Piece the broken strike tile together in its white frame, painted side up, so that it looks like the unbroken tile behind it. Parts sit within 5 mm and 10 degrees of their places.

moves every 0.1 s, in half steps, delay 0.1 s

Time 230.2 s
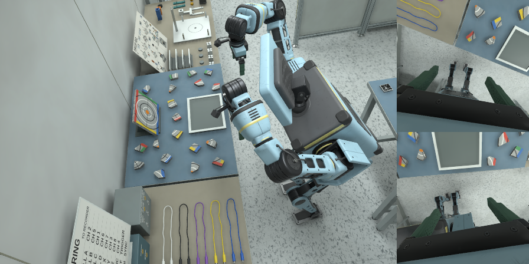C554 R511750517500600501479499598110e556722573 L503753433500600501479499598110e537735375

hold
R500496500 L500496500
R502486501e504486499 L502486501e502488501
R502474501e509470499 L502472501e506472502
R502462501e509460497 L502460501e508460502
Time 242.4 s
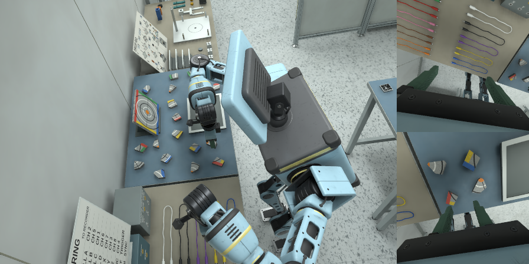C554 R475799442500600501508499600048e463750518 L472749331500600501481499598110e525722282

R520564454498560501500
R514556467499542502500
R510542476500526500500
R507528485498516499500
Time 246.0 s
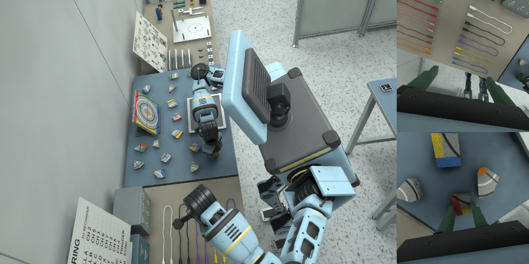C554 R473823444500600500547500589035e466761521 L472749332500600501481499598110e525722282

R495466509500506500500
R487454523500514500500
R473456546500528500500
R459470571502546501500
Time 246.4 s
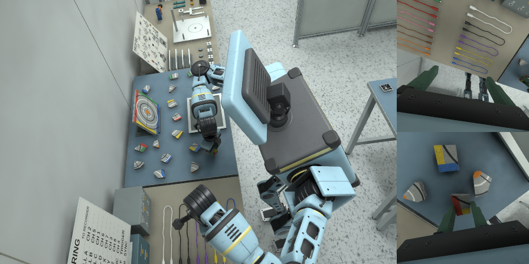C554 R470814448500600500553501585035e470757527 L472749331500600501481499598110e525722282

R450484587502560501500e560478571
R448492595500570500500
R448498595500572500500
R448504593500570500500
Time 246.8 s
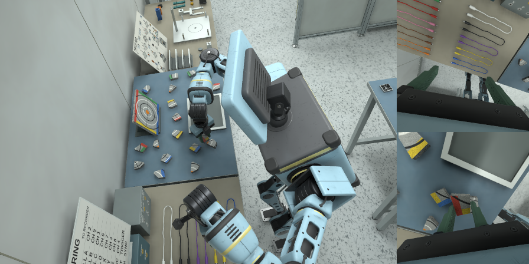C554 R461811465500600500583500556035e480754539 L472749332500600501481499598110e525722282

R451508585502560501500
R459510571502544501500
R469510553502530501500
R478508537500518500500
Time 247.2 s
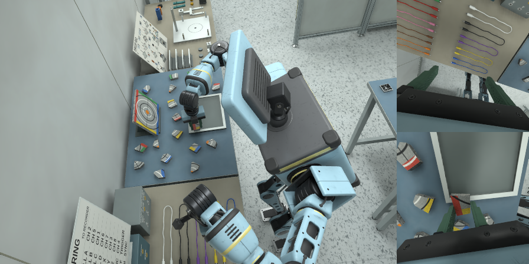C554 R450813485500600500599500512035e493753548 L472749332500600501481499598110e525722282

R487506523499508502500
hold
R499502502502500501500
hold
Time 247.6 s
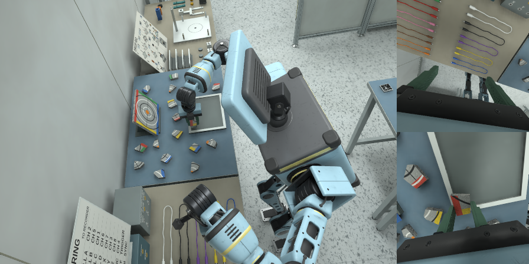C554 R447814489500600500600500506035e495753549 L472749332500600501481499598110e525722282

hold
R501500498
R501504498498500499500
R501508498
R500510500
